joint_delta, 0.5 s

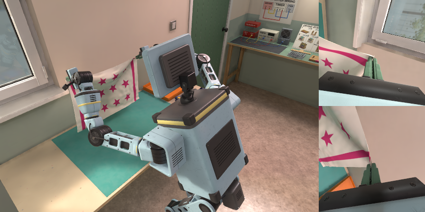R joints 140 39 -97 78 -115 50 -40, 750 -257 440, 90 8 -44, 44 -4 90, 2. L joints 105 21 -24 77 24 -78 -73, 752 285 485, 94 0 -35, 35 0 94, 2. Torso joints 417. Base. Camera -413 755 1091, 56 -59 -58, -74 -68 -2

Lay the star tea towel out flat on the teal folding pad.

R497469486459428496526501 L481490491467491538499502 B500500500
